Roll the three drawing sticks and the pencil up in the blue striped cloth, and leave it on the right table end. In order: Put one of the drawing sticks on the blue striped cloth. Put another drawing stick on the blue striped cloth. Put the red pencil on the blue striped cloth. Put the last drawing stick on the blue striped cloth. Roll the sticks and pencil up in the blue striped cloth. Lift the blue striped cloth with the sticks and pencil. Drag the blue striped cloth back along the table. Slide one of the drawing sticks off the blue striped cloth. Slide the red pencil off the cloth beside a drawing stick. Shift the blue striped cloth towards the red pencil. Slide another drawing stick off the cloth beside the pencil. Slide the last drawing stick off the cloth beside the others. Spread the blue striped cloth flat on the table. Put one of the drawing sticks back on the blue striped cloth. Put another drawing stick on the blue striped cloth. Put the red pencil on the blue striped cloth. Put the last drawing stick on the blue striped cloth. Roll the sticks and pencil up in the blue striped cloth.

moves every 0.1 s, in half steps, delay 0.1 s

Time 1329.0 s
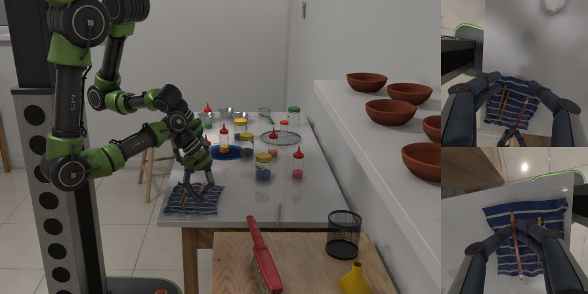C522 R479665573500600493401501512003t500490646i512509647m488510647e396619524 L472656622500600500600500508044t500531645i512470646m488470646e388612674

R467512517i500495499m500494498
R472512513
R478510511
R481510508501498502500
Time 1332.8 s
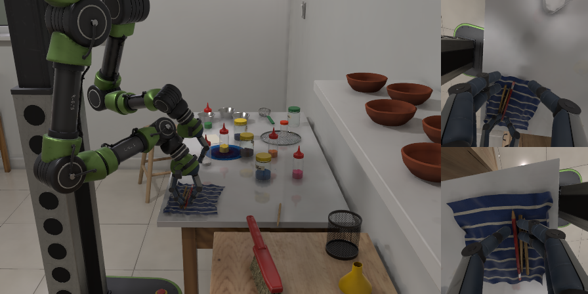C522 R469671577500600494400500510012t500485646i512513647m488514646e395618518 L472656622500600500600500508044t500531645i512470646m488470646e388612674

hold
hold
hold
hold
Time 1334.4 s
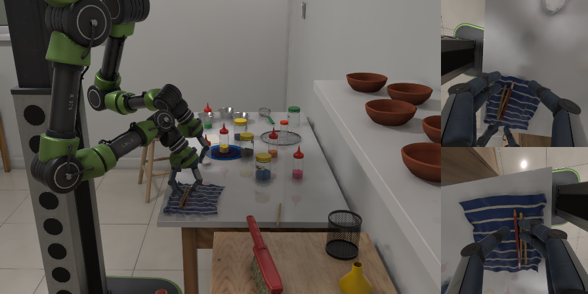C522 R469664576500600497400500509014t500484646i512515647m488515646e393617517 L472656622500600500600500508044t500531645i512470646m488470646e388612674

hold
hold
R503498497
R509498495
R516496492
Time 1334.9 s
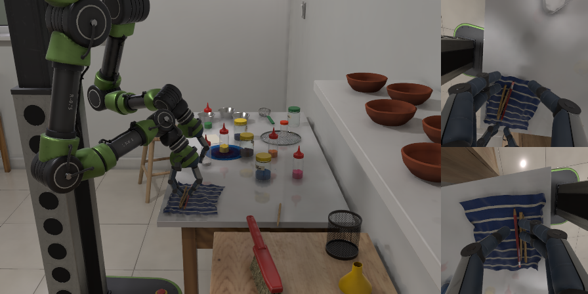C522 R469663576500600497400500510014t500484646i512515647m488515646e393617518 L472656622500600500600500508044t500531645i512470646m488470646e388612674

R524496491
R533494486502502499500
R541492484t500499499
R549488481502504499500
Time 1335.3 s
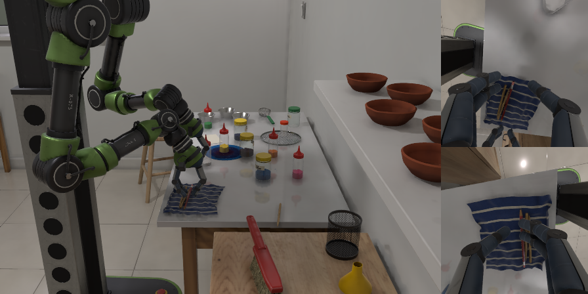C522 R473663575500600497400500510014t500484646i512515647m488515646e393618520 L472656622500600500600500508044t500531645i512470646m488470646e388612674

R558488479502504499500
R565488478502504499500
R570490479502504499500
R574494483
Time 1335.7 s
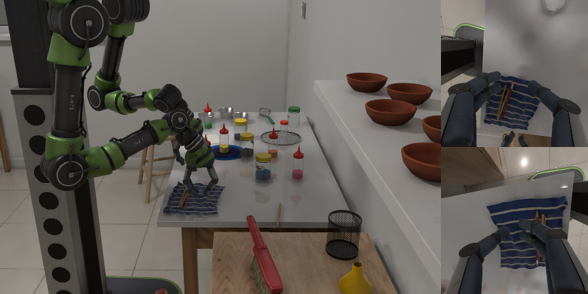C522 R483661571500600499401500512015t500483645i512515647m488515646e395619526 L472656622500600500600500508044t500531645i512470646m488470646e388612674

R577498486502502499500
R578502488
R576504489500502500500m500501500
R576506489
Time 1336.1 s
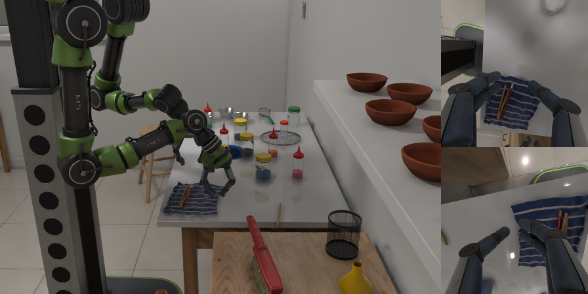C522 R496661569500600500401500513015t500483645i512515647m488515646e403621533 L472656622500600500600500508044t500531645i512470646m488470646e388612674

R574504489
R574504489500502497500
R575502490
R575504490
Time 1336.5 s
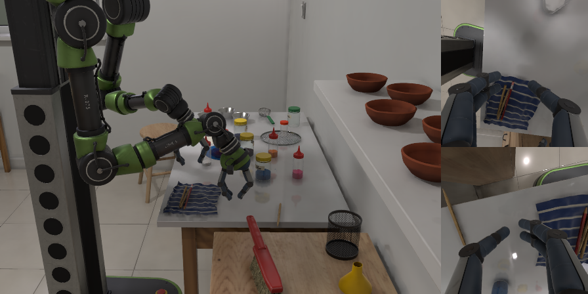C522 R510662567499600499401500514015t500483645i512515647m488516646e414621538 L472656622500600500600500508044t500531645i512470646m488470646e388612674

R575504490500502500500
R574506489
R572508490
R568510491499502498500
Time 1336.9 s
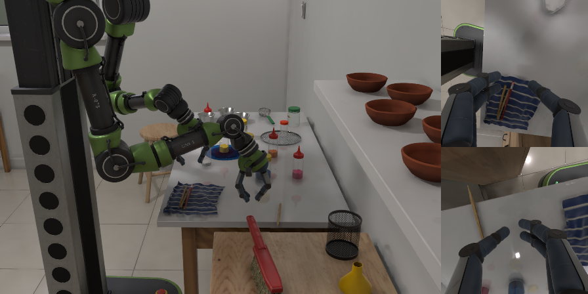C522 R523663565500600500401500515015t500483645i512515647m488516646e425620542 L472656622500600500600500508044t500531645i512470646m488470646e388612674

R563514492
R557514494
R550516495
R540514498
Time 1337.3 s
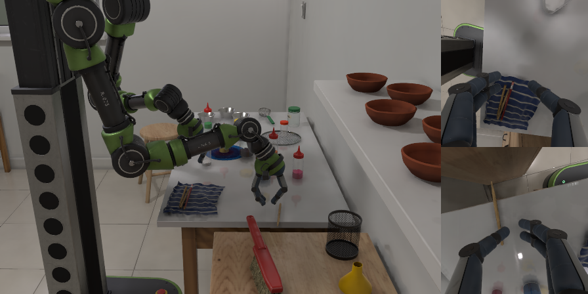C522 R535665564500600499401500516015t500483645i512515647m488516646e435618544 L472656622500600500600500508044t500531645i512470646m488470646e388612674

R532512497
R522510498
R514506499
R506504498
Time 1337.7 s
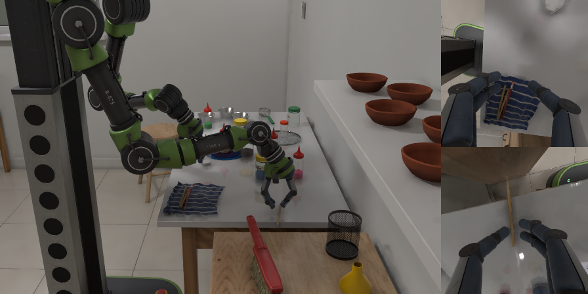C522 R542668564500600499401500516015t500483645i512515647m488516646e441617545 L472656622500600500600500508044t500531645i512470646m488470646e388612674

hold
hold
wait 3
R497500500m500499500
R497504500
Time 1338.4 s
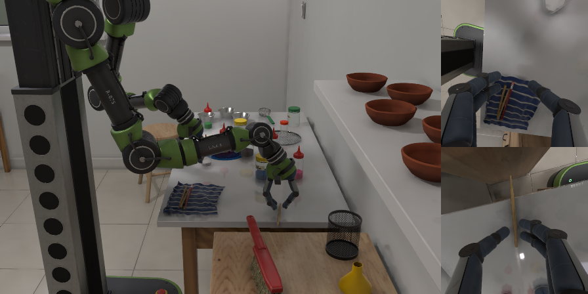C522 R543668563500600499401500516015t500483645i512515647m488516646e442616545 L472656622500600500600500508044t500531645i512470646m488470646e388612674

R497506500
R497508500
R497508500
R497508500
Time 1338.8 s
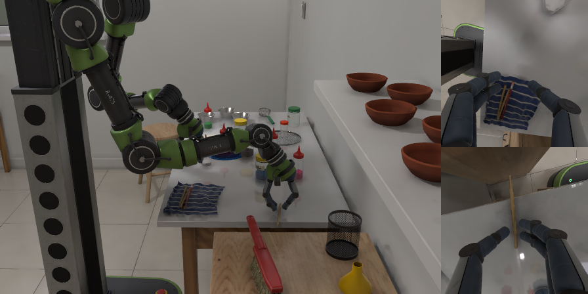C522 R543670564500600499401500516015t500483645i512515647m488515646e442616545 L472656622500600500600500508044t500531645i512470646m488470646e388612674

R499508498
R499508498
R499508498
R499508498
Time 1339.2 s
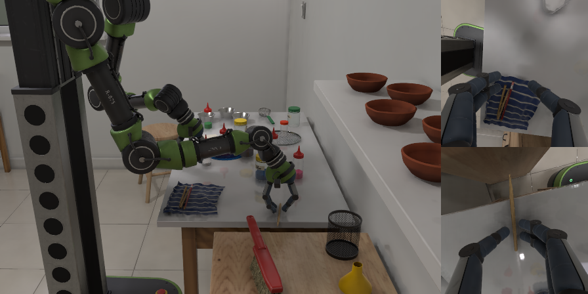C522 R543671563500600499401500516015t500483645i512515647m488515646e441616545 L472656622500600500600500508044t500531645i512470646m488470646e388612674

R499508498
R499506498
R498506501
R498506501
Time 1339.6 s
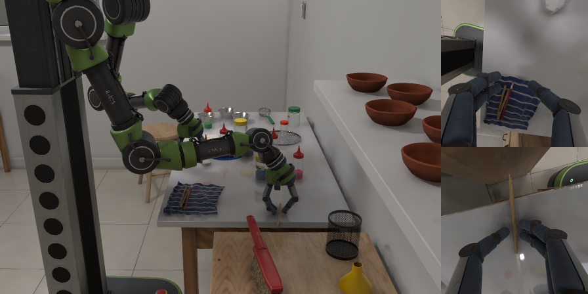C522 R543673563500600499401500516015t500483645i512515647m488515646e441616545 L472656622500600500600500508044t500531645i512470646m488470646e388612674

R498506501
R499498498
hold
Ri500501500
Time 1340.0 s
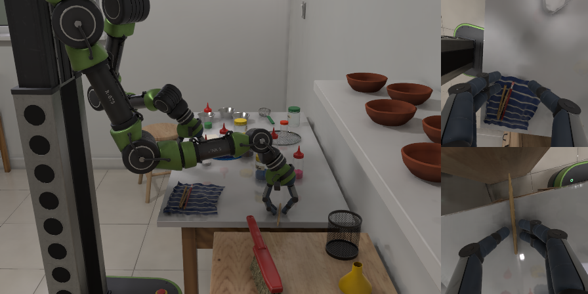C522 R542673563500600499401500516015t500483645i512515647m488515646e442616545 L472656622500600500600500508044t500531645i512470646m488470646e388612674

hold
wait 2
R498498501t500502500i500497500m500497500
Rt500504500i500495500m500496500
Ri500495500m500495500
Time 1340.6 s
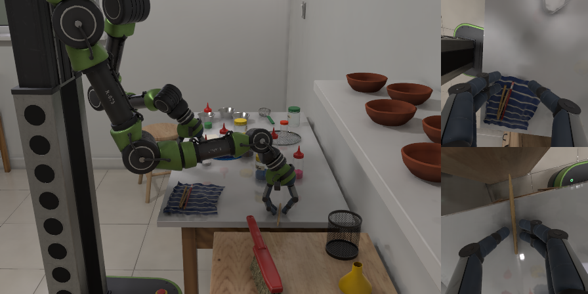C522 R543673563500600499401500516014t500484645i512515647m488514646e441616545 L472656622500600500600500508044t500531645i512470646m488470646e388612674

Rt500504501i500495500m500495500
Rt500504501i500495500m500495500
Rt500504500i500495500m500495500
R497500500t500506500i500495500m500495500
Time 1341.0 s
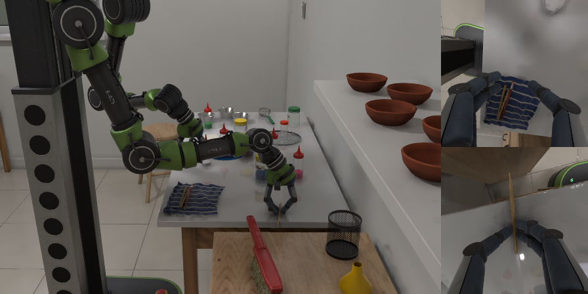C522 R543673564500600499401500516004t500488646i512509647m488509647e442616545 L472656622500600500600500508044t500531645i512470646m488470646e388612674

R497502500t500502499i500498499m500499499
Rt500503499m500499499
R499504498i500498498
hold
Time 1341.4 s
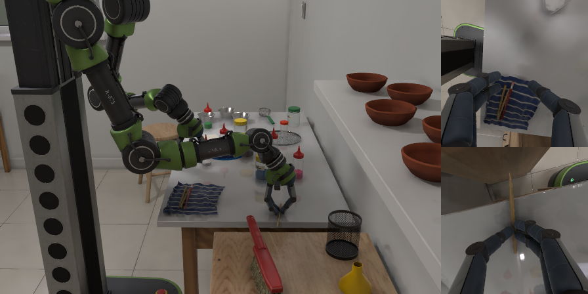C522 R543673564500600499401500516000t500490646i512508647m488507646e441616545 L472656622500600500600500508044t500531645i512470646m488470646e388612674

Rt500502499
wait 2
R497502497
R495502494
R495502488
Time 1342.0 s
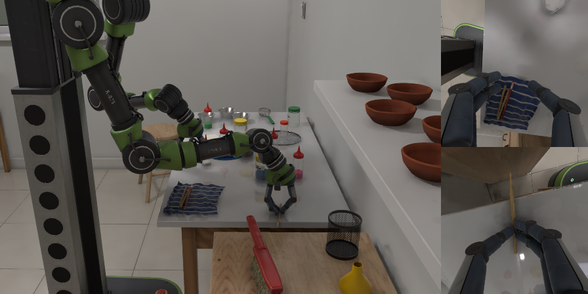C522 R543673563500600499401500516000t500491645i512508646m488507646e442616545 L472656622500600500600500508044t500531645i512470646m488470646e388612674

R493502482
R494502477
R493502475
R494502477
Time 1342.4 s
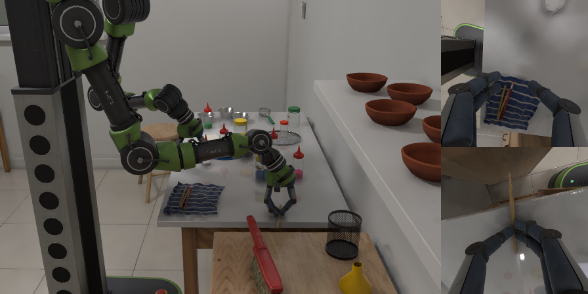C522 R542673561500600499401500516000t500491645i512508646m488507646e441617544 L472656622500600500600500508044t500531645i512470646m488470646e388612674

R495502481
R496502485
hold
hold
